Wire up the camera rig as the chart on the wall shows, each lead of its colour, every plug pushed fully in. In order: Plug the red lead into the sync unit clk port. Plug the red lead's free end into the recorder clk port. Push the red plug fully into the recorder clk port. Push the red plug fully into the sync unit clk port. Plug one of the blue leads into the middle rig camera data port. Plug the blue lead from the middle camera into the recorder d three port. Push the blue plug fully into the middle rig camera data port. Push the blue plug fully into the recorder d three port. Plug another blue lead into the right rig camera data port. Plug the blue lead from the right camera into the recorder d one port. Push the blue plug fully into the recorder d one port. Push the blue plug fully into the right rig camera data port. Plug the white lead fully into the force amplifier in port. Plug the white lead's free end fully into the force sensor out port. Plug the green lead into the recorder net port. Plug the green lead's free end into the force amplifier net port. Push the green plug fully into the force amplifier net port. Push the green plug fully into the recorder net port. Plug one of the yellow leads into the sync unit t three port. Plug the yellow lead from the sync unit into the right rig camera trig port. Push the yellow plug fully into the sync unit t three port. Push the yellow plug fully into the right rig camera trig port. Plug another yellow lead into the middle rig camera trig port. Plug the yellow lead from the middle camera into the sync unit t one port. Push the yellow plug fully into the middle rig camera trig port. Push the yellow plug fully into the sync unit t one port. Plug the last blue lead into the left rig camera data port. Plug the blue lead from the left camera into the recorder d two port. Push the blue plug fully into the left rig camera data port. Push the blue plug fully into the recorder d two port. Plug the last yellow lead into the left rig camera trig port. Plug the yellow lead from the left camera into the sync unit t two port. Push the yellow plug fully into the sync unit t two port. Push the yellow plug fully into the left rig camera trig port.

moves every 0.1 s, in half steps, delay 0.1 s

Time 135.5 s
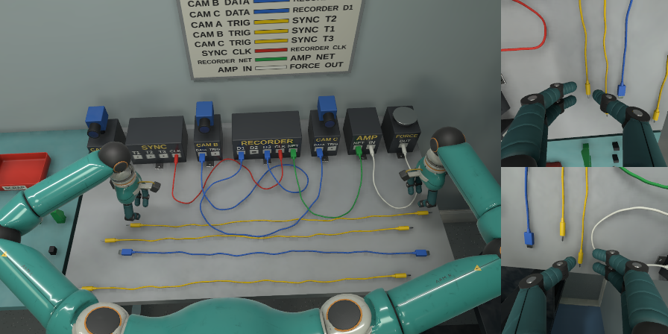C555 R613764406500600501482499598024t500479646i512520646m488520647e622702331 L420765396500600500491500400023t500521645i512481647m488481647e364714347

R526530495500516500500 L475532498500484500500
R512530497 L490532499
R502520499 L497522499500498500500
hold
R500500500
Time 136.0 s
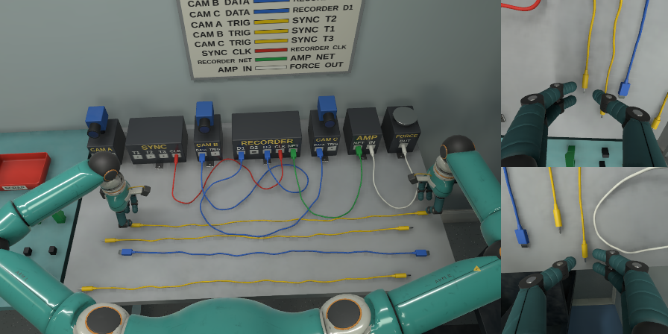C555 R619771405500600500495500600024t500479646i512520646m488520647e622703331 L414772395500600500505500400023t500521645i512481647m488481647e361715342

hold
hold
hold
R502516499 L502514499500502500500
R503532501 L502528499
R504540499 L504536499500504500500
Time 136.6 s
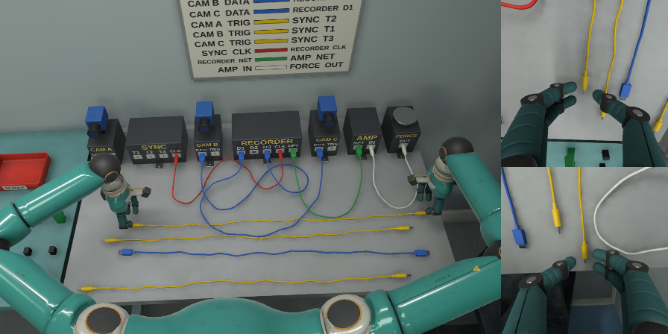C555 R619773405500600500495500600024t500479646i512520646m488520647e622704331 L414774394500600500504500400023t500521645i512481647m488481647e361715342

R507540500 L506536501500504500500
R506534501e497500507 L504528499
R501524502 L500518500
R499516503 L500514500
R500518500 L500514500
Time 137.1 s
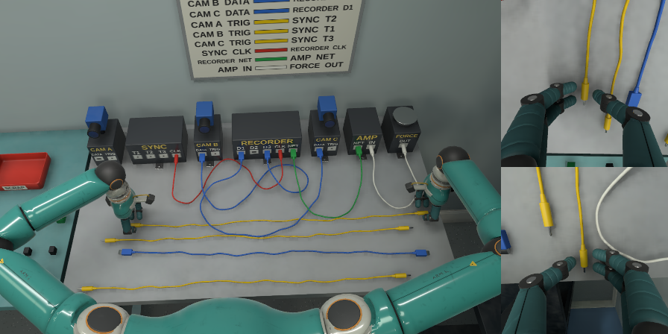C555 R620782405500600500494500600024t500479646i512520646m488520647e622705333 L415782394500600500502500400023t500521645i512481647m488481647e361718342

hold
hold
hold
Rt500505500i500495500m500495500 Lt500496500i500505500m500505500
hold
Lt500496500i500505500m500505500
